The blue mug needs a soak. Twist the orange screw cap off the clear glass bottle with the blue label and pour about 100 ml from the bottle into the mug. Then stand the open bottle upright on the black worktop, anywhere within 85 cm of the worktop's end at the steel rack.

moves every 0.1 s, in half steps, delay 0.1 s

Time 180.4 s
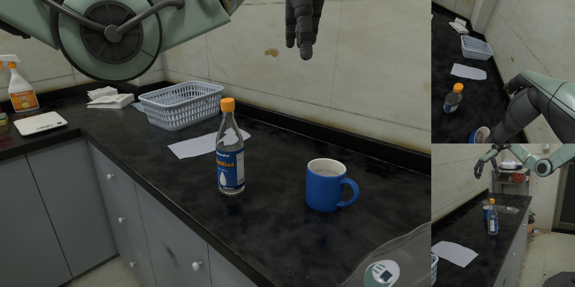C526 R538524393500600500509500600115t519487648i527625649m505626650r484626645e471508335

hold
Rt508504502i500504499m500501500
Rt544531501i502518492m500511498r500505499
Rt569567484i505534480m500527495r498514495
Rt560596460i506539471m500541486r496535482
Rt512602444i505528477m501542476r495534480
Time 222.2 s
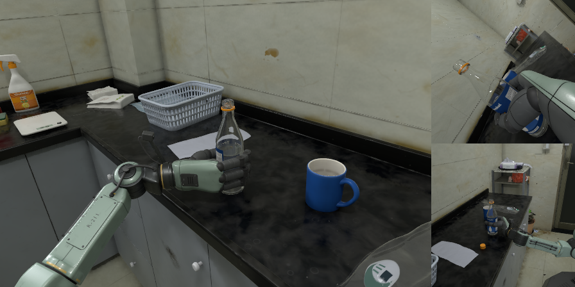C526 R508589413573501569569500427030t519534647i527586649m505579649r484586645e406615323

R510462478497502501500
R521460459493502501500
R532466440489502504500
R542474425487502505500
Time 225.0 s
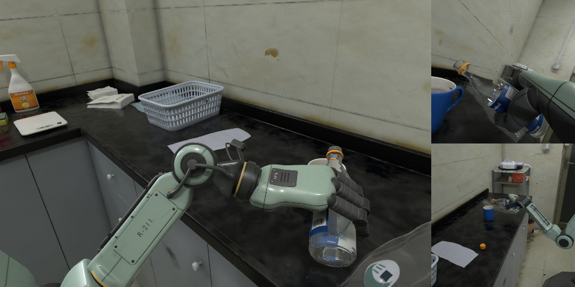C526 R547590349560580502574445461029t521534647i527586648m505578649r484584645e426611321

R498498499494500504500
hold
Rt501524493m501491497r500494498
hold
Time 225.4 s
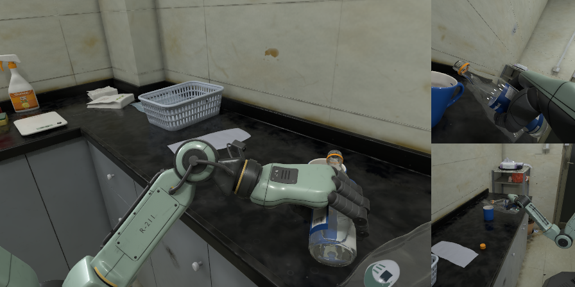C526 R547590349559581498575445464029t521534647i527586648m505578649r484584645e427611322

hold
hold
hold
hold
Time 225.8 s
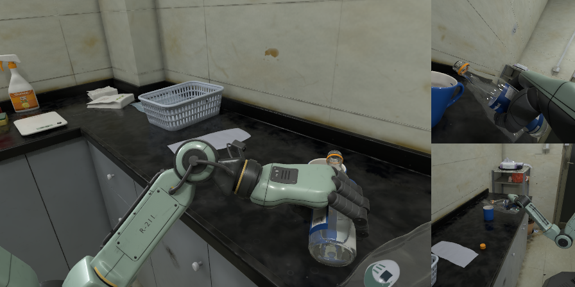C526 R547590349559581498575445463029t521534647i527586648m505578649r484583645e427611322

hold
hold
hold
R497496505498500499500
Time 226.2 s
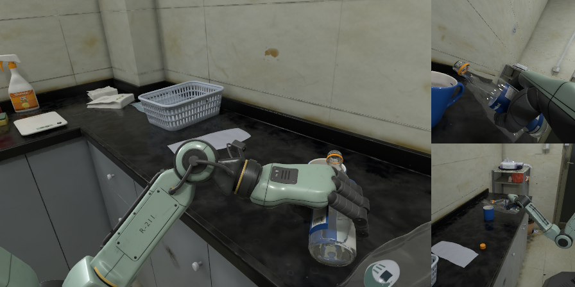C526 R547590349559581498575445463029t521534647i527586648m505578649r484583645e427611322

R498496510496498500500
R496494509493498501500
R497490505491498500500
R498486504490500502500
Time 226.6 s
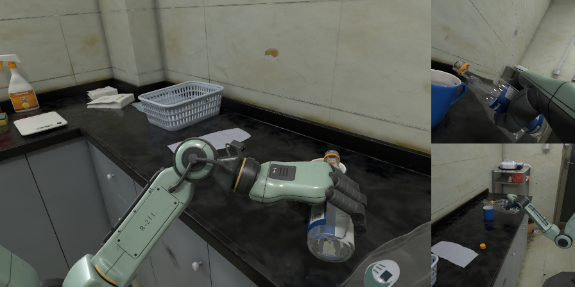C526 R547590350559580495575443467029t521534647i527585648m505578649r484583645e428611323

R497484501491500505500
R497484501492500503500t500524493r500495499
R498484499492500503500
R498484499491500505500
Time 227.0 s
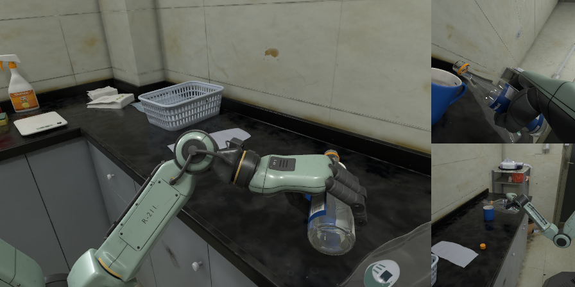C526 R547588350558581490576442470029t521534647i527585648m505578649r484583645e429610325

R498484499491500505500
R498486499492500503500
R498488499
hold
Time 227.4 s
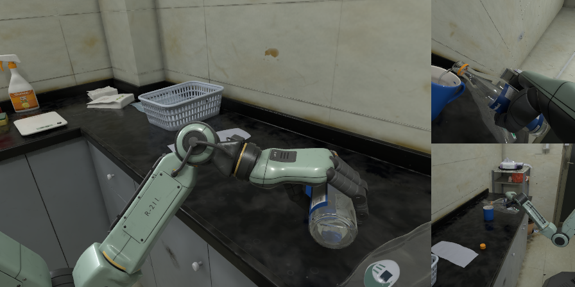C526 R547586350556582485577442474029t520534647i527585648m505578649r484583645e431609326

hold
hold
hold
hold
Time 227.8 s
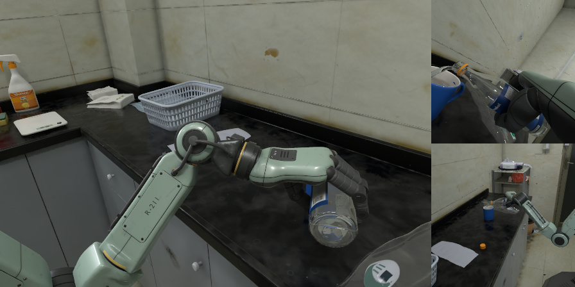C526 R547585350556582485577442474029t520534647i527585648m505578649r483583645e432609327

hold
hold
hold
hold
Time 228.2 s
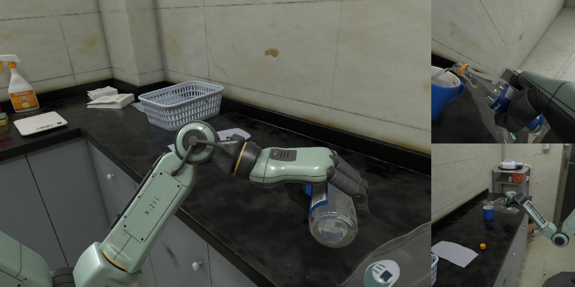C526 R547585350556582485577442474029t520534647i527585648m505578649r483583645e432609327

hold
hold
hold
hold
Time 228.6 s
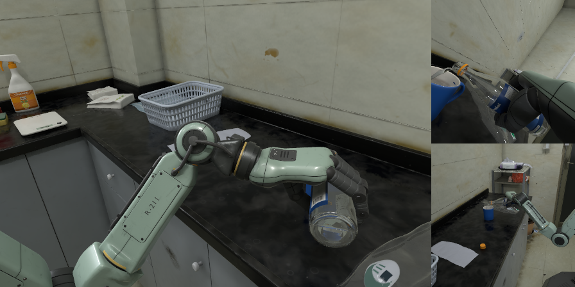C526 R547585350556582485577442474029t520534647i527585648m505578649r483583645e432609327

hold
hold
hold
hold
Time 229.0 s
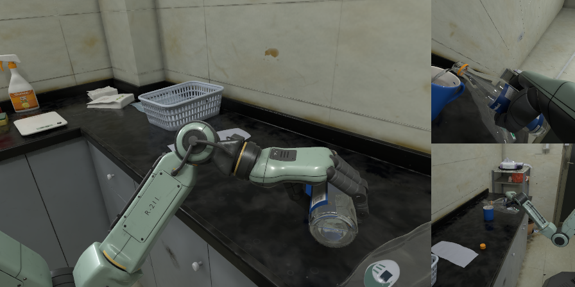C526 R547585350556582485577442474029t520534647i527585648m505578649r483583645e432609327

hold
hold
hold
hold
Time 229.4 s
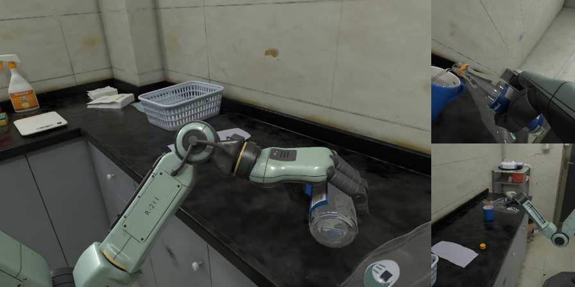C526 R547585350556582485577442474029t520534647i527585648m505578649r483583645e432609327

hold
hold
hold
hold
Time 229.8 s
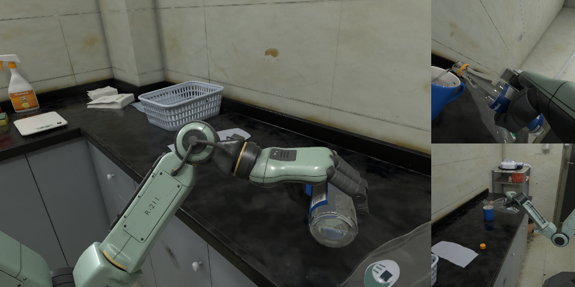C526 R547585350556582485577442474029t520534647i527585648m505578649r483583645e432609327

hold
Rt500523494r501494498
hold
hold
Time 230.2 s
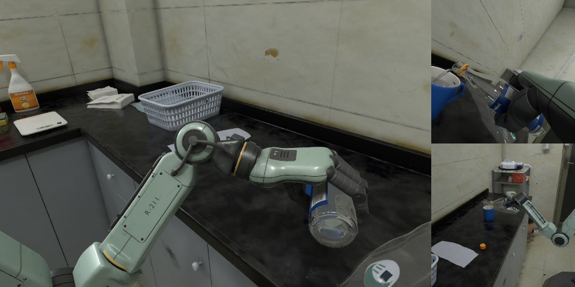C526 R547585350556582485577442474029t520534647i527585648m505578649r484583645e432609327

R498500499503500499500
R497506501508500497500
R499512502518500495500
R499514502526500492500
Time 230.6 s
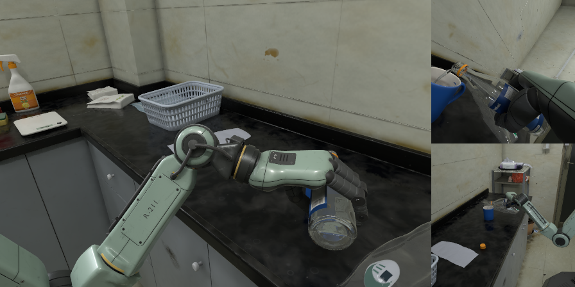C526 R547587350557581489577442472029t520533647i527585648m505578649r484583645e431609326

R498510499532500488500
R497502496539500487500
R494488493544500487500
R493476492544500485500
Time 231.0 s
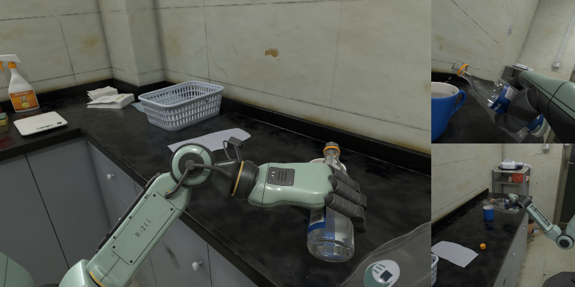C526 R547589351564576510572446456029t519533647i527585648m505578649r484583645e426612321

R491470496545500484500
R489468499547500484500
R489472506547500484500
R489476510547498484500
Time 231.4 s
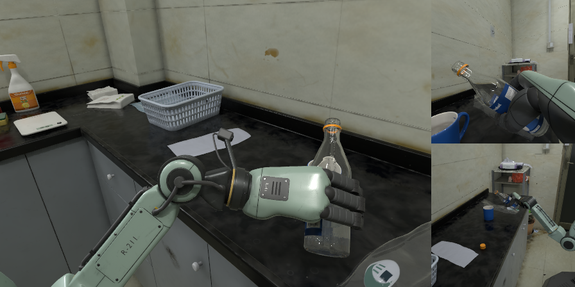C526 R546582352572560535566457439029t519534647i527585648m505578649r484584645e421614317

R488486512546498486500
R487492514546498486500t502523494r500494498
R487502518546496486500
R487508518546496486500
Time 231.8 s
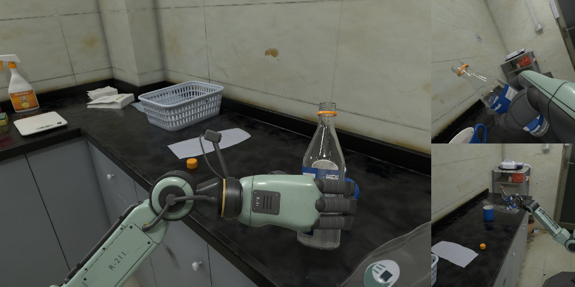C526 R543579356577531556563477426029t519534647i527585648m505578649r484584645e412616313

R487512518546496486500
R490516517544496487500
R491520514534496489500
R493526510525498494500
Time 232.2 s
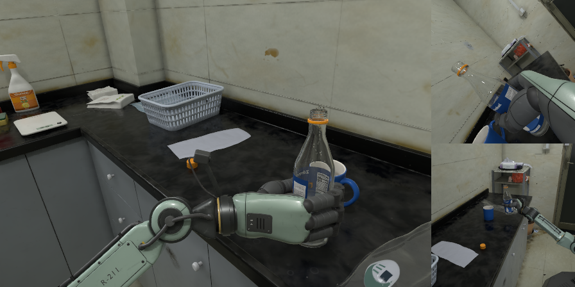C526 R541581360577507564564493424029t519534647i527585648m505578649r483584644e407616311

R497530507514498498500
R498530504
R498524499t504523494
R499516497
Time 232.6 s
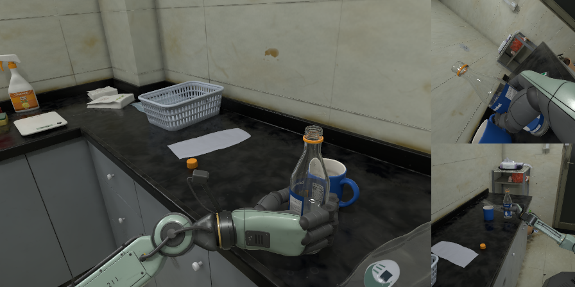C526 R540588361576499565565499424028t519534647i527585648m505577649r484583644e404617309

R501508498
R500504500
hold
hold
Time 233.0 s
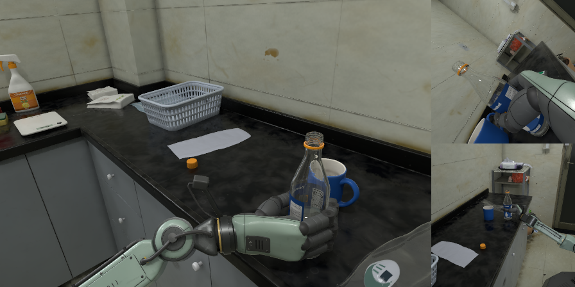C526 R541589361576499565565499424028t520534647i527585648m505577649r484583644e404617309

hold
hold
hold
hold
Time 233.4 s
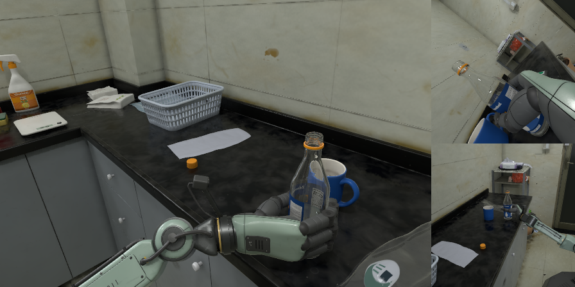C526 R541589361576499565565498424028t520534647i527585648m505577649r484583644e404617309

hold
hold
hold
R500498500
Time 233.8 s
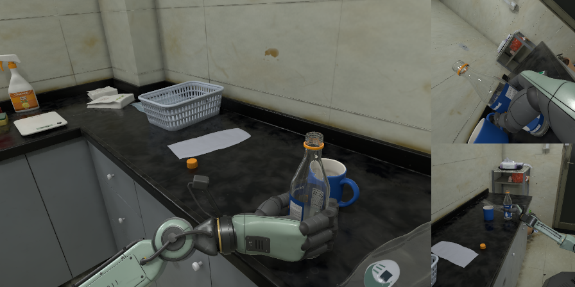C526 R541589361576499565565498424028t520534647i527585648m505577649r484583644e404617309

hold
hold
hold
hold
